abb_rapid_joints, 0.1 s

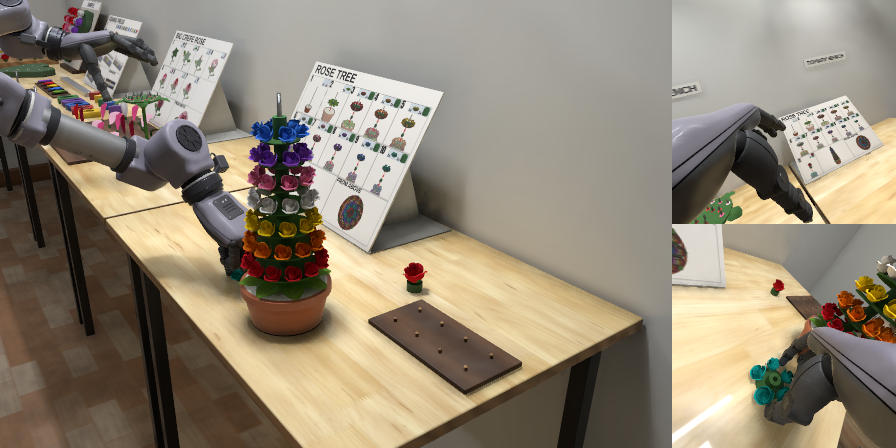R joints 12 0 47 -44 -49 93, 474 -354 14, 4 2 -100, 42 -91 0, 36, tips 15 11 125, 24 82 126, 5 43 74, -11 40 66, -27 38 60. L joints -15 -7 117 43 -41 -30, 462 115 257, 45 -49 -75, -82 11 -56, 96, tips 15 12 123, 26 -105 124, 5 -106 125, -16 -106 122, -40 -102 103. Torso joints 587. Base. Camera 100 -1149 468, 52 76 -39, 83 -56 0
T_ROB_R: MoveAbsJ [11.7,0.2,46.8,-44.4,-48.7,93.4], vmax, fine, tool0;
T_ROB_R: g_MoveTo 36.2;
T_ROB_R: Set_thumb [15.1,11.5,124.7];
T_ROB_R: Set_index [23.7,81.9,125.5];
T_ROB_R: Set_middle [5.0,43.4,74.0];
T_ROB_R: Set_ring [-11.3,40.1,66.1];
T_ROB_R: Set_little [-27.1,37.9,59.7];
T_ROB_L: MoveAbsJ [-15.3,-7.2,117.2,43.3,-41.1,-29.9], vmax, fine, tool0;
T_ROB_L: g_MoveTo 96.0;
T_ROB_L: Set_thumb [15.1,12.0,123.1];
T_ROB_L: Set_index [25.9,-105.5,124.4];
T_ROB_L: Set_middle [5.0,-106.2,125.3];
T_ROB_L: Set_ring [-16.1,-106.3,121.7];
T_ROB_L: Set_little [-39.7,-102.1,103.2];
Set_torso [587.2];
Set_base [0.0,0.0,0.0];

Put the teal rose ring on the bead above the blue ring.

T_ROB_R: MoveAbsJ [11.4,0.2,47.5,-44.2,-49.0,93.1], vmax, fine, tool0;
T_ROB_R: g_MoveTo 28.7;
T_ROB_R: Set_thumb [15.0,16.8,124.7];
T_ROB_R: Set_index [23.7,77.4,125.5];
T_ROB_R: Set_middle [5.0,43.4,74.1];
T_ROB_R: Set_ring [-11.3,40.1,66.2];
T_ROB_R: Set_little [-27.1,37.9,59.8];
T_ROB_L: Set_thumb [15.0,11.9,123.1];
T_ROB_L: Set_index [25.9,-105.4,124.4];
